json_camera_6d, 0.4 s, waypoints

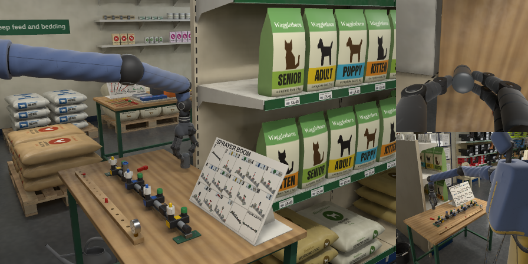R -65 117 1890, 1 96 28, -80 18 -57, 38, tips 0 -30 176, 15 30 178, -15 30 178. Base. Camera 1584, -1 -96 -28
{"arm": {"position": [-0.065, 0.117, 1.890], "rotation": [0.595, 0.215, -0.775, -0.804, 0.176, -0.568], "gripper": 0.038, "thumb": [0.000, -0.030, 0.176], "index": [0.015, 0.030, 0.178], "middle": [-0.015, 0.030, 0.178]}, "base": [0.000, 0.000, 0.000]}

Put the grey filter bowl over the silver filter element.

{"arm": {"position": [-0.084, 0.077, 1.869], "rotation": [0.764, 0.170, -0.622, -0.645, 0.222, -0.731], "gripper": 0.023, "thumb": [0.000, -0.016, 0.172], "index": [0.015, 0.017, 0.174], "middle": [-0.015, 0.017, 0.175]}, "base": [0.000, 0.000, 0.000]}
